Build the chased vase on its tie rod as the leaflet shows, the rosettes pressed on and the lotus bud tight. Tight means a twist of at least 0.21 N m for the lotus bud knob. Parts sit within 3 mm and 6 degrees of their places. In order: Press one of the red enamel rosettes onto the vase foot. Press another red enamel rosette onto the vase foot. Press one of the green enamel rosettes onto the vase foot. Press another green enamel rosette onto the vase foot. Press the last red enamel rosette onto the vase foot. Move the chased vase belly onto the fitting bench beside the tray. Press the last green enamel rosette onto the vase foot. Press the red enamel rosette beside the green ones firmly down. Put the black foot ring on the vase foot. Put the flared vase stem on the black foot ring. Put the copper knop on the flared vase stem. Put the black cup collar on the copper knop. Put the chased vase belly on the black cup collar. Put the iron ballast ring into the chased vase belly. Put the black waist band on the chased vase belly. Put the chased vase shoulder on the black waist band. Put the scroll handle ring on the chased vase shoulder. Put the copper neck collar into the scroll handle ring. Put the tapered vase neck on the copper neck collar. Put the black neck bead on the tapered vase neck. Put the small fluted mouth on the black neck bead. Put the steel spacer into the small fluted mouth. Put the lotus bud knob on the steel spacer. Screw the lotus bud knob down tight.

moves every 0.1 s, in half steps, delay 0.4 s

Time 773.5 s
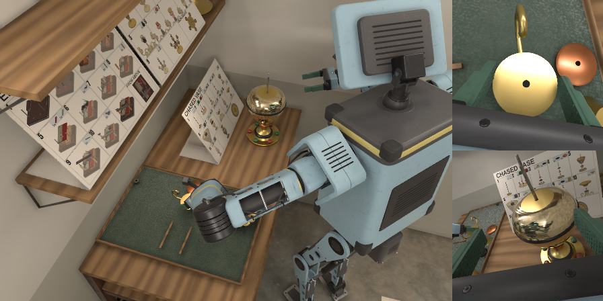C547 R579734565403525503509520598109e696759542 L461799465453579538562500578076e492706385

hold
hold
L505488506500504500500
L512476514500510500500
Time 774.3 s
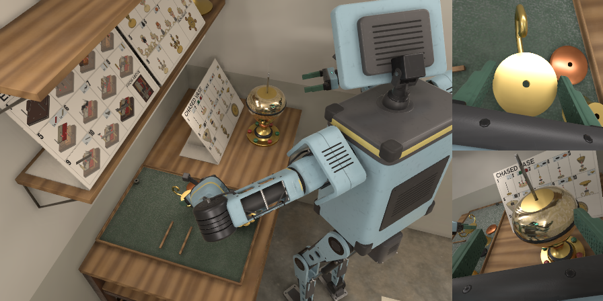C547 R579734565403526503509520598109e696759542 L462794466454579540565500576076e492703384

L537428545500528500500
L535430546500530500500
L535434546500530500500
L535436546500528500500
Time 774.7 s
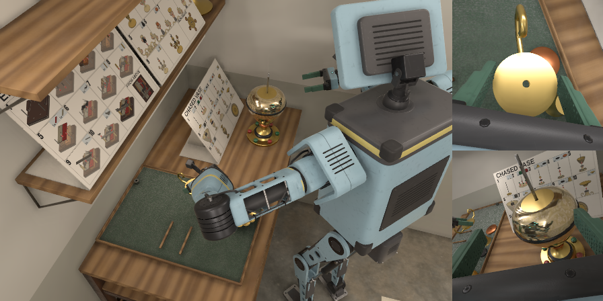C547 R579734565403525503509520598109e696759542 L468781474462579547577500564076e493698382

L538440546500528500500
L538440549500530500500
L537440548500530500500
L537440548502530499500
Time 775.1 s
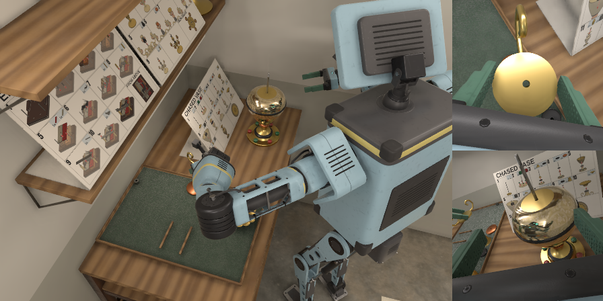C547 R579734565403525503509520598109e696759542 L476767484473580554589500545076e493696382

L537440548503530500500
L537440548501530502500
L537442548500530500500e483532547
L538444549500530500500
